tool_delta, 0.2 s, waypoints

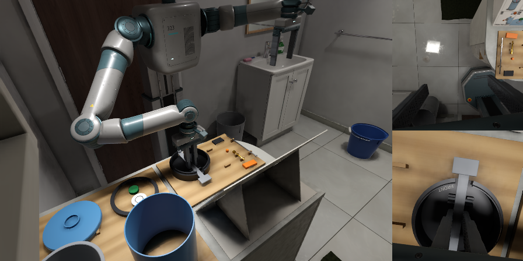R -52 622 667, 0 100 0, -84 0 -55, 20. L 367 277 952, 0 100 0, -75 0 -66, 128. Base. Camera 655, -3 56 83, 100 5 0

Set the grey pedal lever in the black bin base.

R506499502500501499480 L500499500500500500500 B500500500
